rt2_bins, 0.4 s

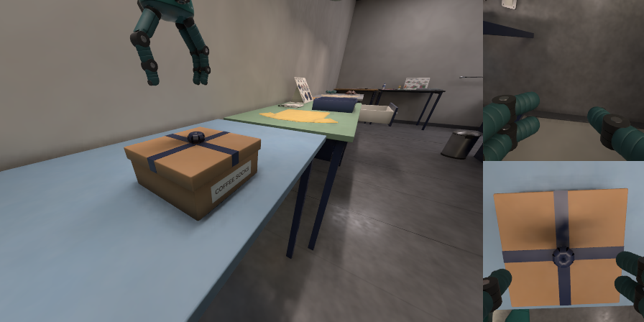R 500 -235 219, 0 -1 -100, 18 -98 1, 89, tips 0 -54 146, 12 53 147, -12 52 147. L 269 543 203, 0 0 -100, -23 97 0, 41, tips 0 29 146, 12 -28 147, -12 -28 146. Base. Head -46 26. Camera 168 -66 207, 63 -65 -44, -72 -70 0

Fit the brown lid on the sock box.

1 128 128 128 128 128 128 74 128 128 128 128 128 128 128 128 128 128 128 128 128 128 128 172 128 128 128 128 128 128 128 128 128 128 128 128 128 128
